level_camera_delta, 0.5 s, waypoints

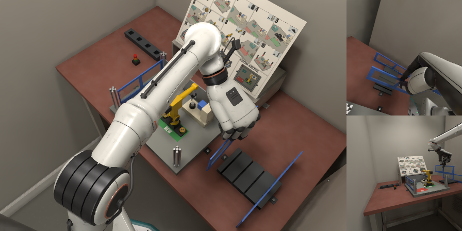R 185 734 404, 5 100 -6, 63 -8 -78, 0, tips 22 56 176, 24 75 178, 9 64 89, -14 60 80, -31 60 72. Base. Camera 956, 0 85 53, 100 0 0

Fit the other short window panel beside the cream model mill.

R424462565500500501501t503521492i503478490m500501500r500501499l501499501 B500500500
